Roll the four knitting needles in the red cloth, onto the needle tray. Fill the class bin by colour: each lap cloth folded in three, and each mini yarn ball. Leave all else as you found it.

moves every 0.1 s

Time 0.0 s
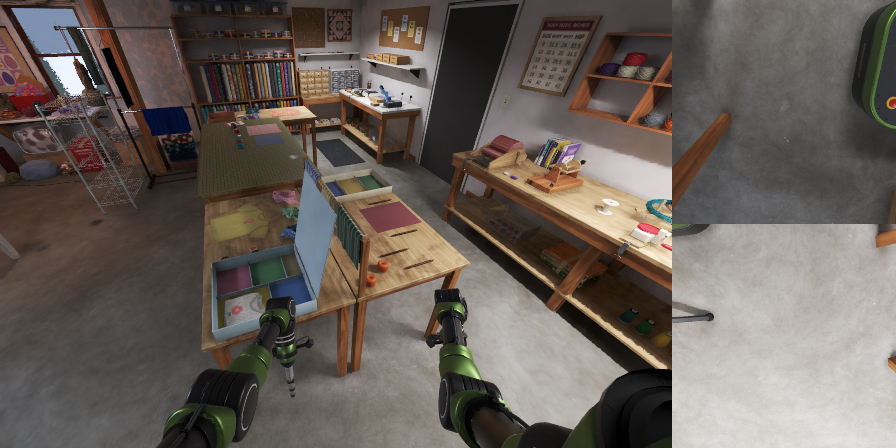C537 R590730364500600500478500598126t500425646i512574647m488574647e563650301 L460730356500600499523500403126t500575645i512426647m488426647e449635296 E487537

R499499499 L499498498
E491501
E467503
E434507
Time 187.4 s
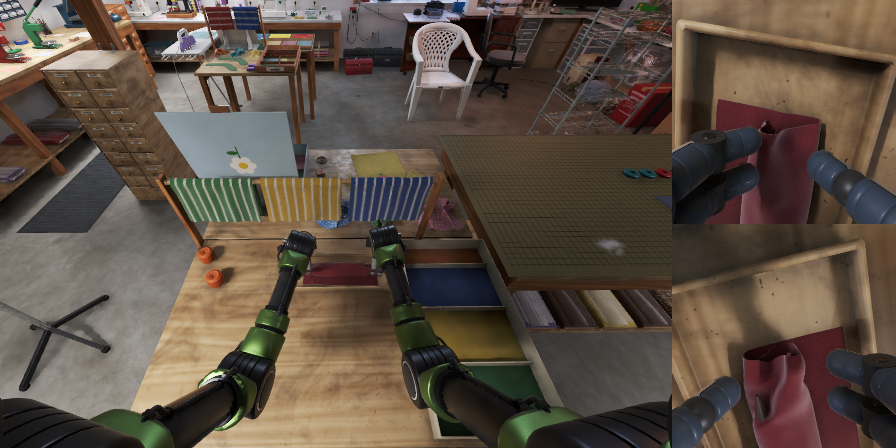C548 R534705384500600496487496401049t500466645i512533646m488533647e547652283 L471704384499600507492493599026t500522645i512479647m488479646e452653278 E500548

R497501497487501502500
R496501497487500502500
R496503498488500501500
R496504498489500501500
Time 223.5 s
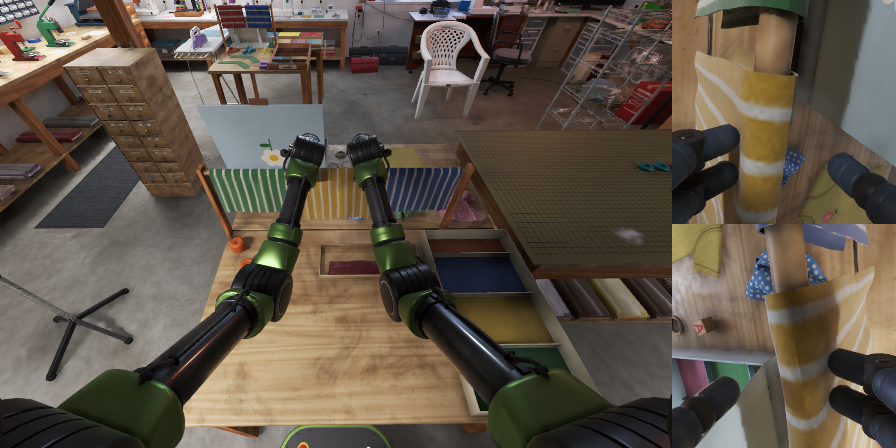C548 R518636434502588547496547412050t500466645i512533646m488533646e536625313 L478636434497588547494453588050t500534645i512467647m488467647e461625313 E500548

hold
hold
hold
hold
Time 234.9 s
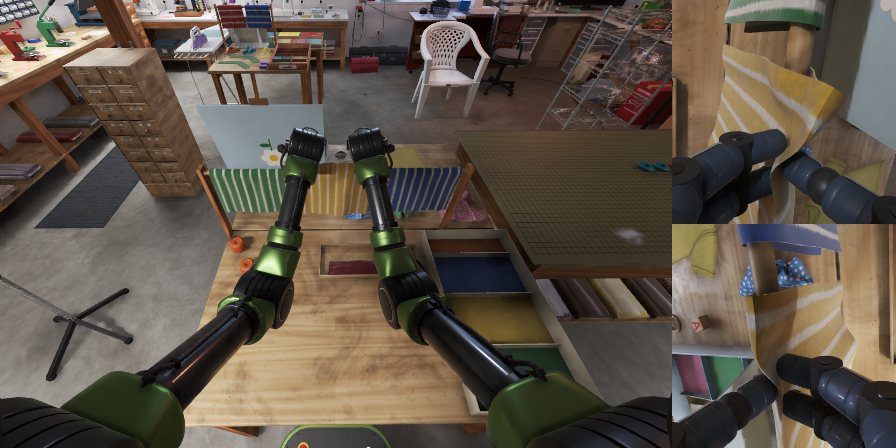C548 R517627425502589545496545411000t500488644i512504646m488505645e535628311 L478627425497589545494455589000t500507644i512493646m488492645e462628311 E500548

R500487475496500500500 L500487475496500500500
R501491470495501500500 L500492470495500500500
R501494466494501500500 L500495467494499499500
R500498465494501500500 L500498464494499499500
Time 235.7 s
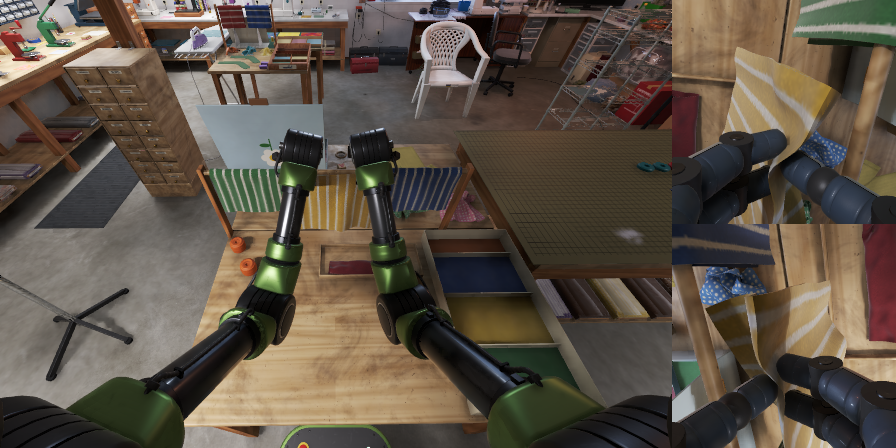C548 R517624404502594534494534406000t500488644i512504646m488505645e534634305 L478624404498594535493465593000t500507644i512493646m488492645e462634305 E500548

R500504462493500500500 L500504463494500500500
R501507461493500500500 L500506461493500500500
R501510460493500500500 L500509461493500499500
R500511459494500500500 L500511460493500499500
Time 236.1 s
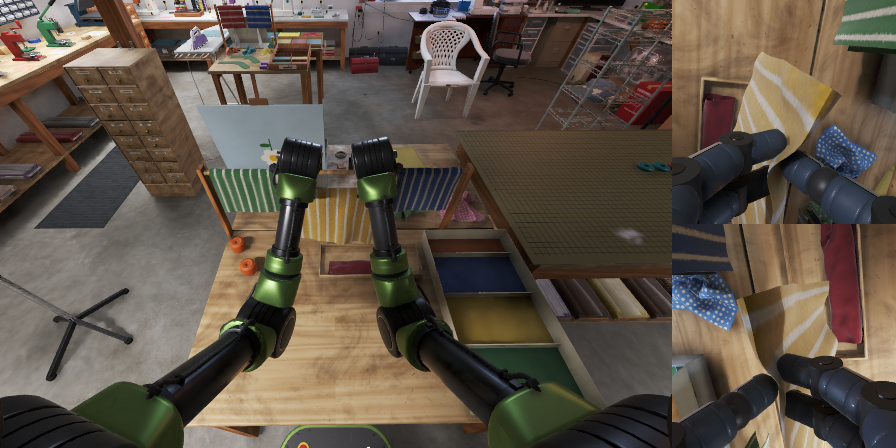C548 R518626392502596527494528404000t500488644i512504646m488505645e535638301 L478626392498596528492472596000t500507644i512493646m488492645e462638300 E500548

R500512459494500500500 L500512460494500499500
R500512459494500500500 L501512460494500500500
R501511461494500500500i500496499 L501511461494500500500
R501510466495500500500 L501510466495500500500
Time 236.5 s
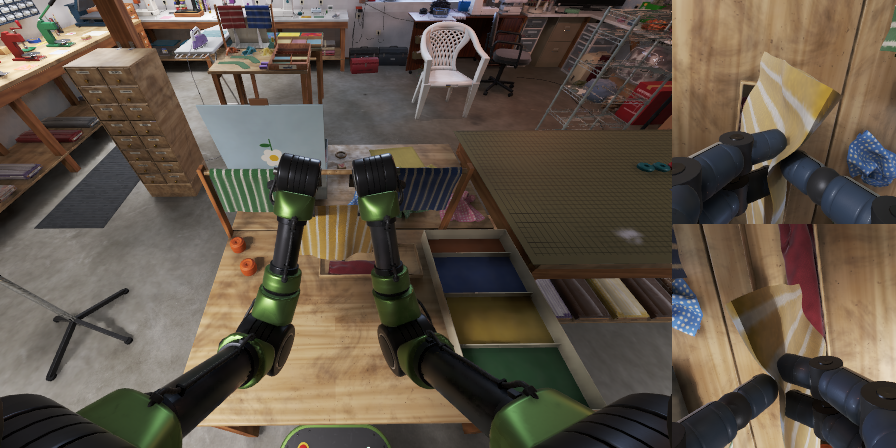C548 R518630378501598521494521402000t500488644i512504646m488505645e535643294 L479631379499598522492478597000t500507644i512493646m488492645e462643294 E500548

R500508474495500500500 L500508473496500500500
R500505484m500497499 L499504484497500500500
R500502492 L499502492
R500500497t500504499
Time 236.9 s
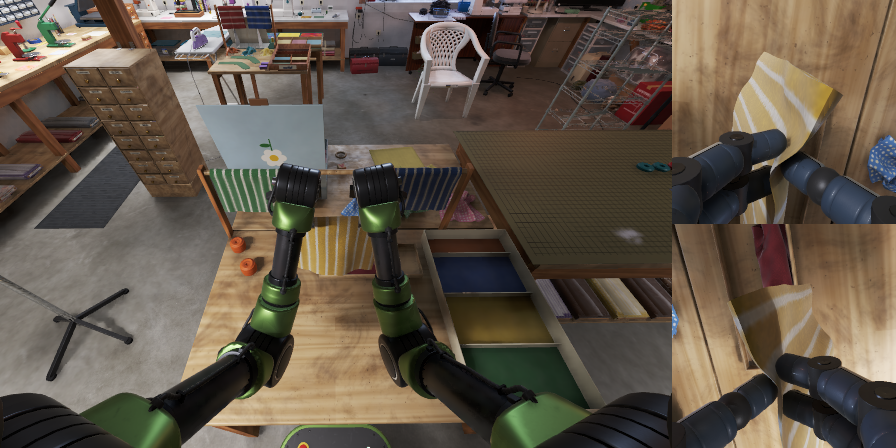C548 R518633372501598517494517402000t500488644i512504646m488504645e536646291 L479633372499598518492482598000t500507644i512493646m488492645e461645291 E500548

hold
hold
hold
Ri500496498
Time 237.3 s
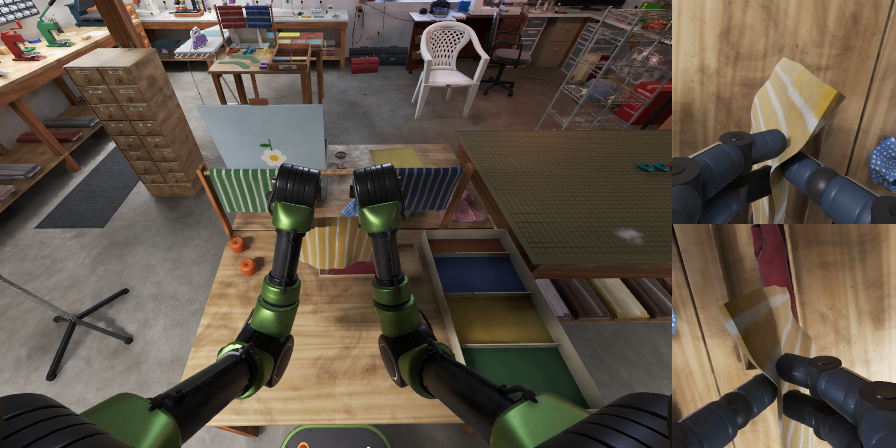C548 R518633371501599517494517402000t500488644i512504646m488504646e536646291 L479633372499598518492482598000t500507644i512493646m488492645e461645290 E500548

hold
hold
hold
hold
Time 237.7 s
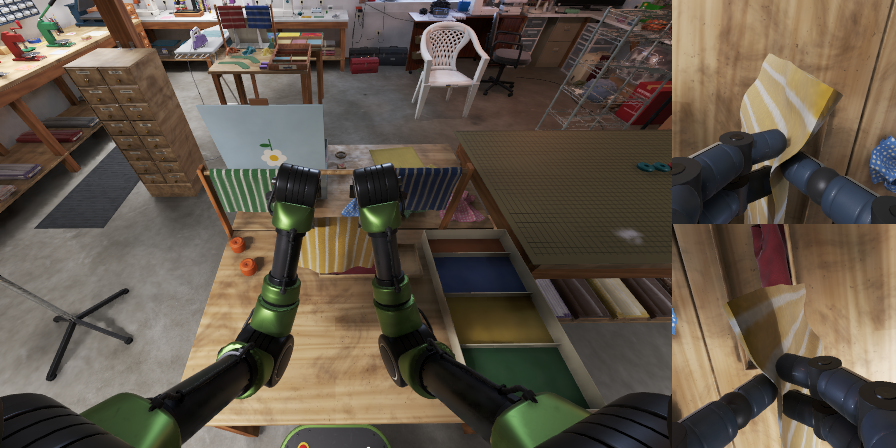C548 R518633371501599517494517402000t500488644i512504646m488505646e536646291 L479633372499598518492482598000t500507644i512493646m488492645e461645291 E500548

hold
hold
hold
hold
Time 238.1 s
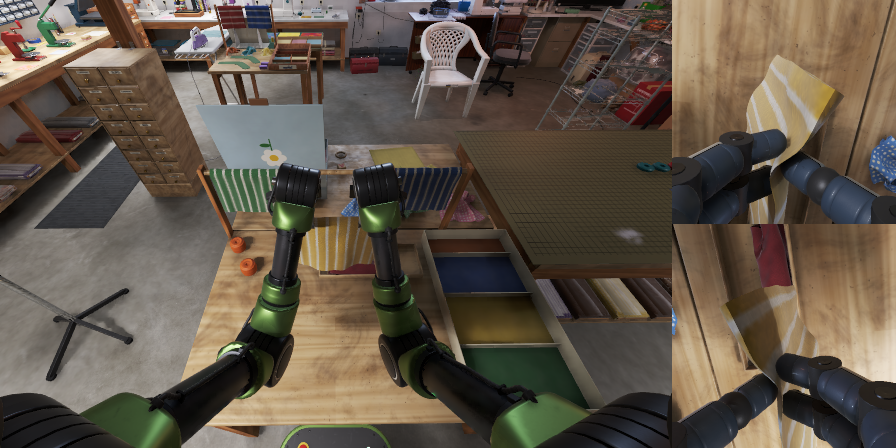C548 R518633371501599517494517402000t500488644i512504646m488505646e536646291 L479633372499598518492482598000t500507644i512493646m488492645e461645291 E500548

hold
hold
hold
hold
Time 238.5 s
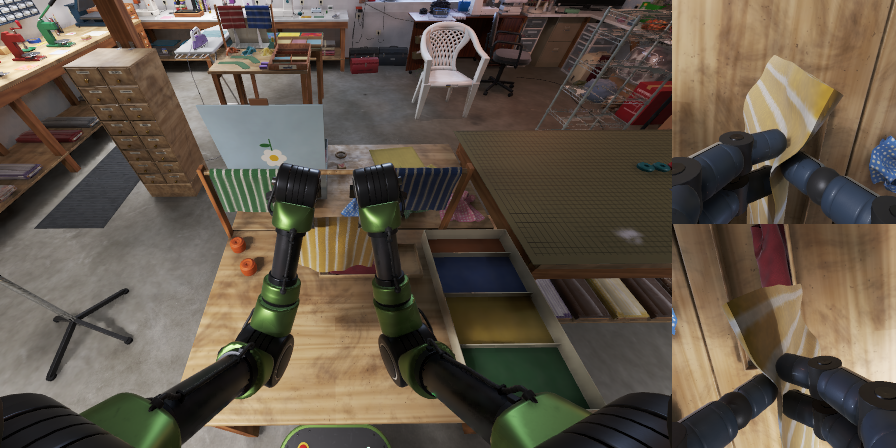C548 R518633371501599517494517402000t500488644i512504646m488505646e536646291 L479633372499598518492482598000t500507644i512493646m488492645e461645291 E500548

hold
hold
hold
hold
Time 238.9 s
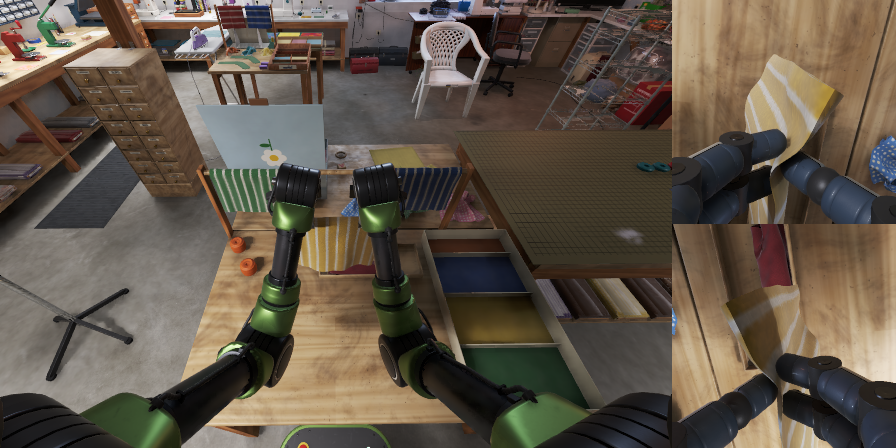C548 R518633371501599517494517402000t500488644i512504646m488505646e536646291 L479633372499598518492482598000t500507644i512493646m488492645e461645291 E500548

hold
hold
hold
hold
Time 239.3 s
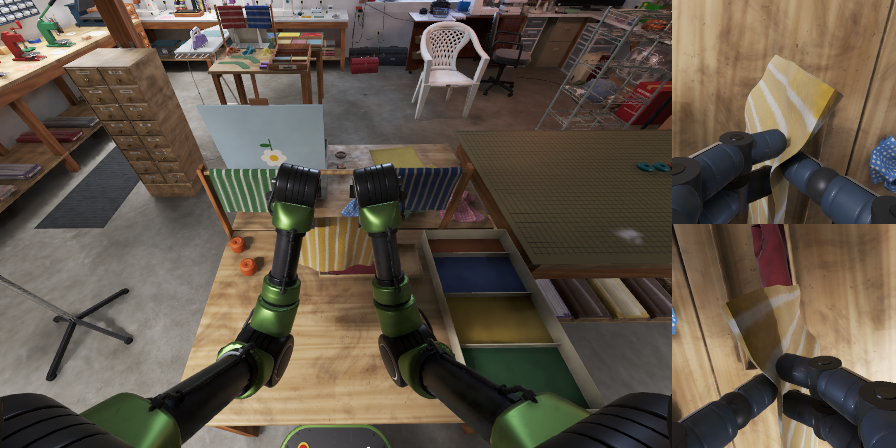C548 R518633371501599517494517402000t500488644i512504646m488505646e536646291 L479633372499598518492482598000t500507644i512493646m488492645e461645291 E500548

hold
hold
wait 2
B499496500
B499489500
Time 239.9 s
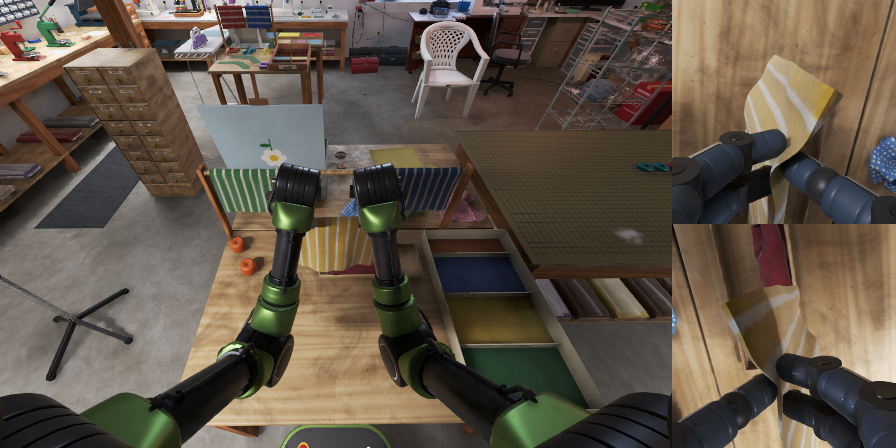C548 R518633371502599517494517402000t500488644i512504646m488505646e536646291 L479633372499598518492482598000t500507644i512493646m488492645e462645290 E500548

B498481500
B497474500
B495467500
B495460501
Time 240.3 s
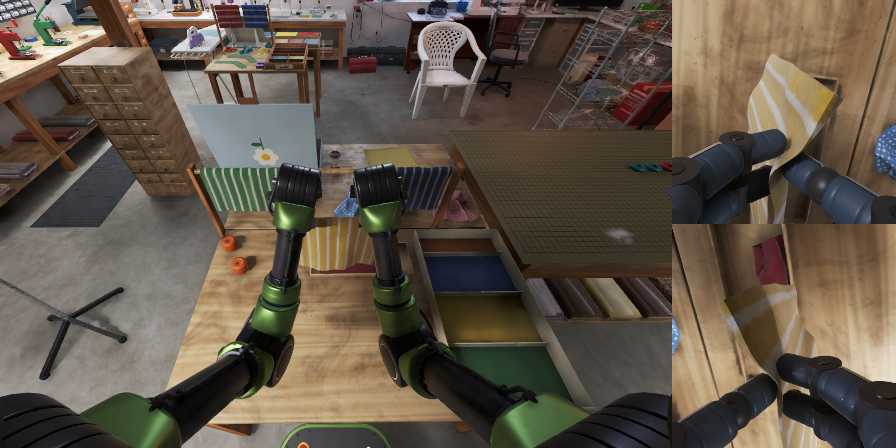C548 R519633371502599517494517402000t500488644i512504646m488505646e537646291 L479633372499598518492482598000t500507644i512493646m488492645e462645290 E500548

B494453501
B494448500
B493444500
L502499499 B492440500
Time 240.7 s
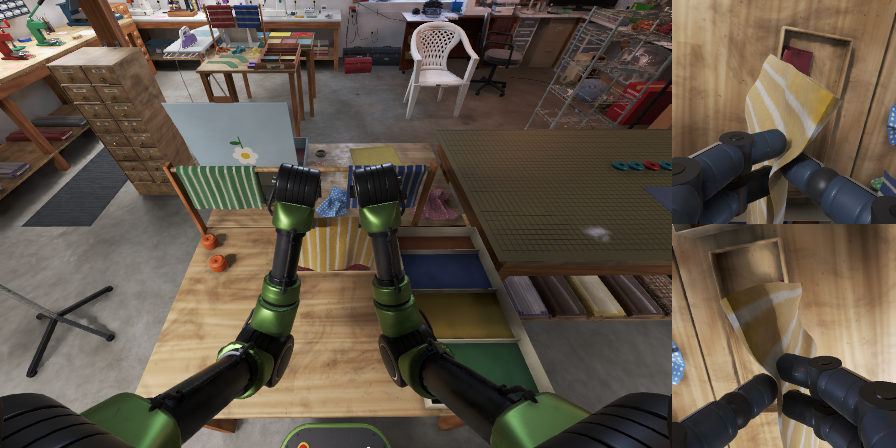C548 R518633371502599517494517402000t500488644i512504646m488505646e536646291 L479633372499598518492482598000t500507644i512493646m488492645e462645291 E500548

B492436500
B492433500
B491431501
B491430501
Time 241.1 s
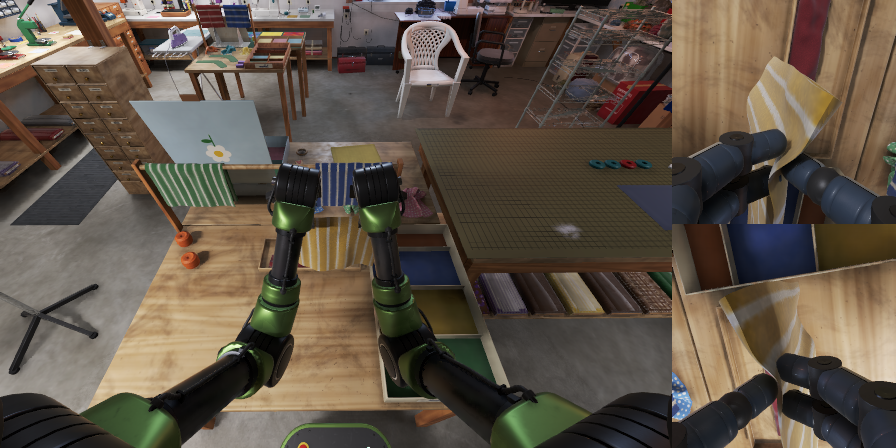C548 R518633371502599517494517402000t500488644i512504646m488505646e536646291 L479633372499598518492482598000t500507644i512493646m488492645e462645290 E500548

B492431500
B492432500
B491434500
B492436500
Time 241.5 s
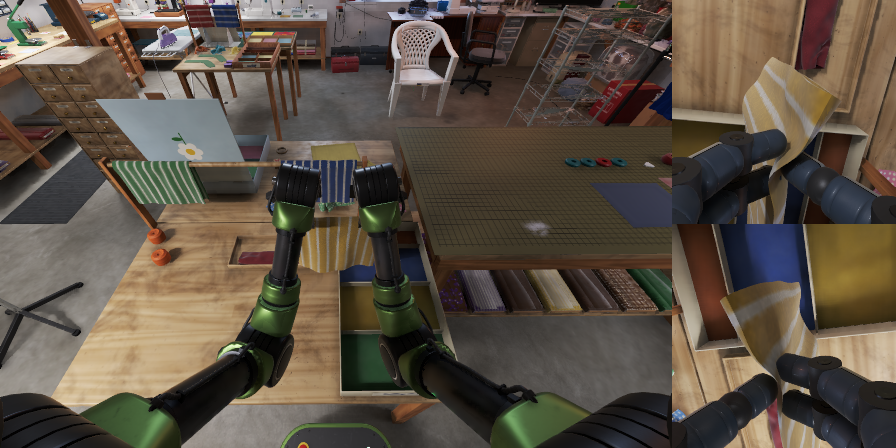C548 R518633371501599517494517402000t500488644i512504646m488505646e535646291 L479633372499598518492482598000t500507644i512493646m488492645e461645290 E500548

B492440500
B493444501
B494449501
B495455500
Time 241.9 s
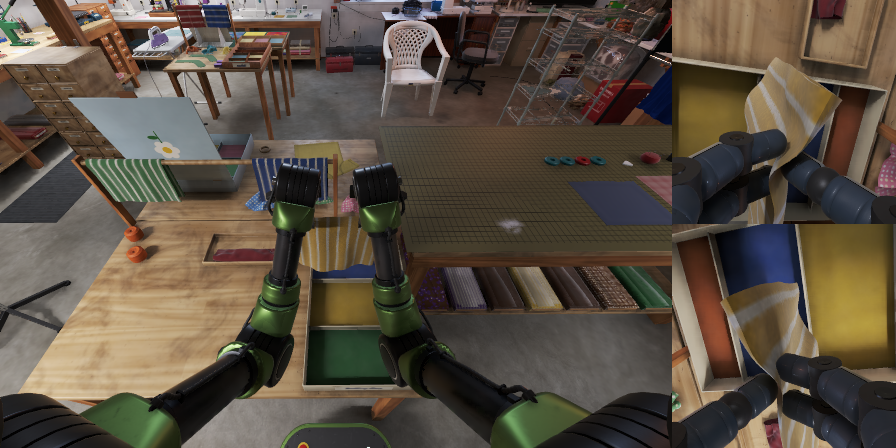C548 R518633372501599517494517402000t500488644i512504646m488505646e535646291 L478633372498598518492482598000t500507644i512493646m488492645e460645291 E500548

B495462500
B496468500
B497475500
B498483500
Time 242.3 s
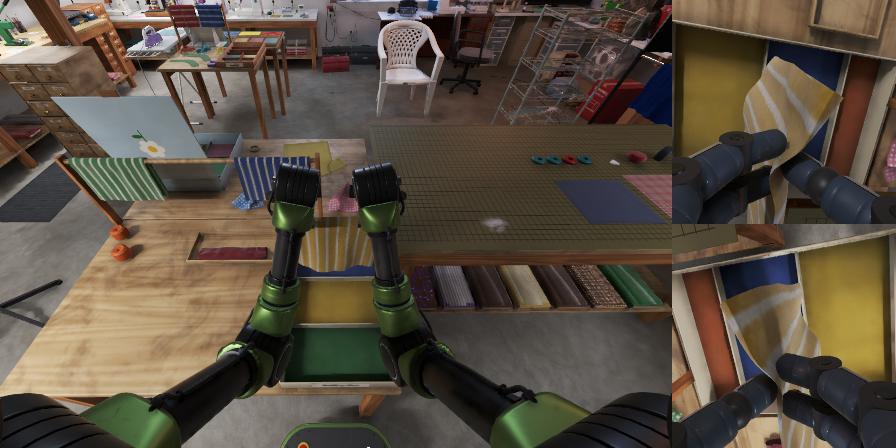C548 R517633372501599517494517402000t500488644i512504646m488505646e534645291 L478633372499598518492482598000t500507644i512493646m488492645e460645291 E500548

B498491500
hold
hold
hold
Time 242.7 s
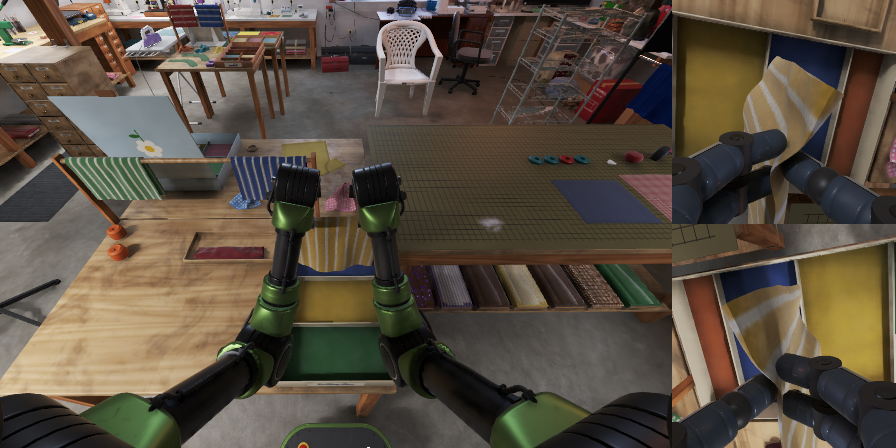C548 R518633372501599517494517402000t500488644i512504646m488505646e535645291 L478633372499598518492482598000t500507644i512493646m488492645e461645291 E500548

hold
hold
hold
hold
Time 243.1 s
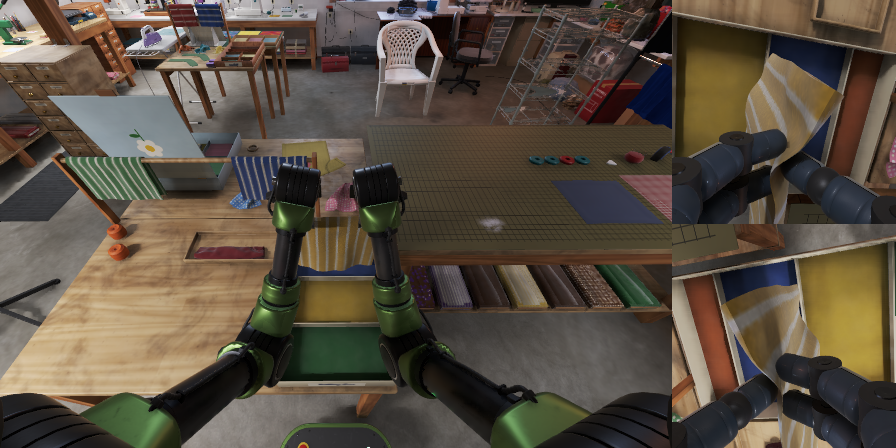C548 R518633371501599517494517402000t500488644i512504646m488505646e535646291 L479633372499598518492482598000t500507644i512493646m488492645e461645291 E500548

hold
hold
hold
hold
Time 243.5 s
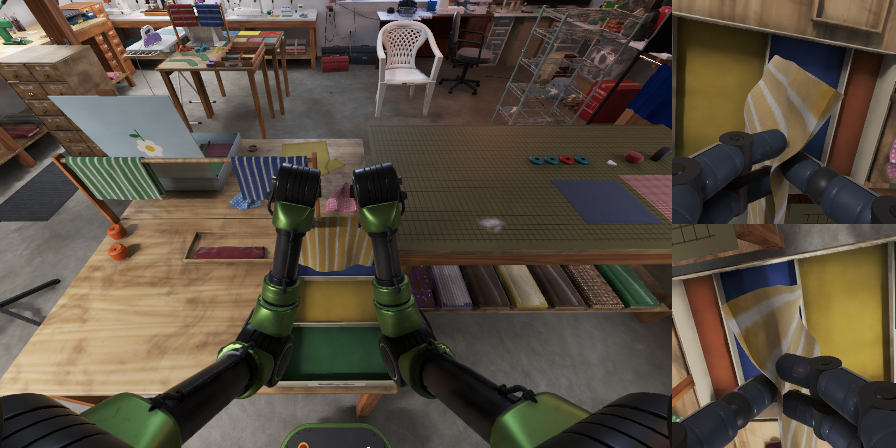C548 R518633371501599517494517402000t500488644i512504646m488505646e536646291 L479633372499598518492482598000t500507644i512493646m488492645e461645291 E500548

hold
hold
hold
hold
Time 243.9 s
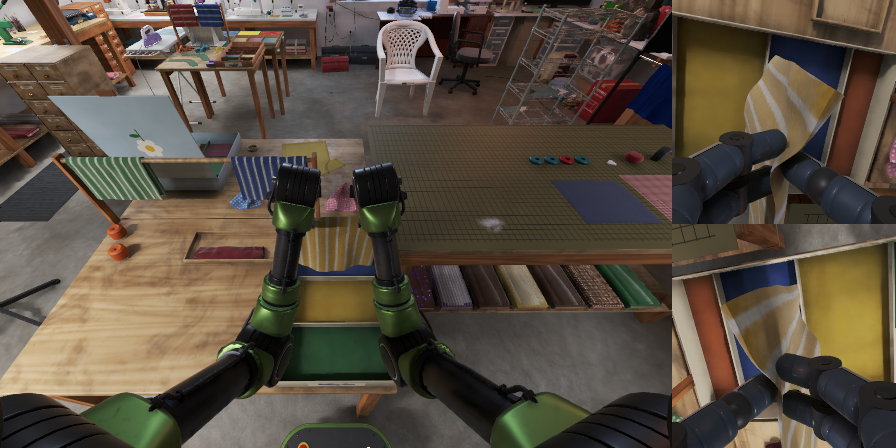C548 R518633371501599517494517402000t500488644i512504646m488505646e535646291 L479633372499598518492482598000t500507644i512493646m488492645e461645291 E500548

hold
hold
hold
hold
R500506497 L500506497
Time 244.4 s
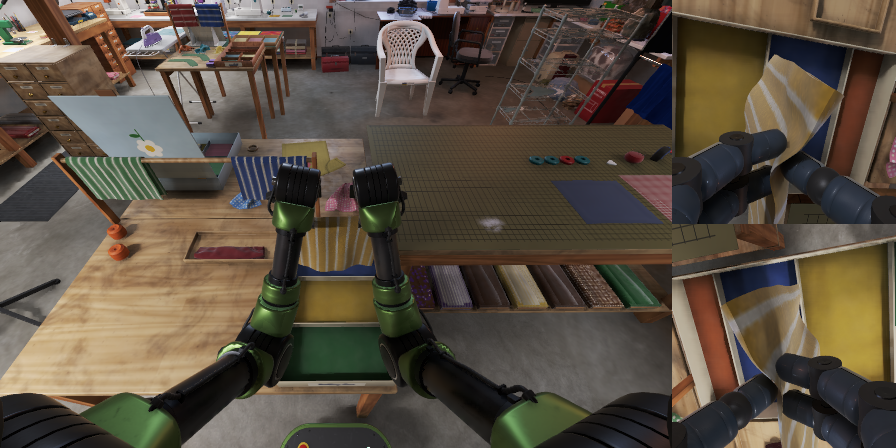C548 R518633371501599517494517402000t500488644i512504646m488505646e536646291 L479633372499598518492482598000t500507644i512493646m488492645e461645291 E500548

R500515496 L500514495
R500526493 L499525492
R501534492 L499533490
R501539491500501500500 L499538489
